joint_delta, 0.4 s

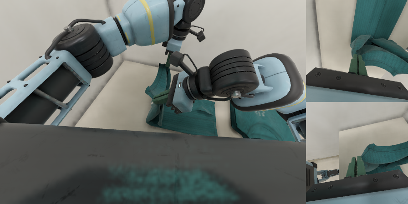R joints 87 36 -63 138 -107 71 19, 335 3 1081, 15 68 -72, 98 -21 1, 4. L joints 110 -7 -79 54 80 -106 -42, 545 -39 1070, 2 14 -99, -98 21 0, 2. Torso joints 469. Base. Camera 141 5 1373, 53 4 -85, 7 -100 0

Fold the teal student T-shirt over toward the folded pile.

R513446477469488497501502 L488569509585502485538498 B501485479
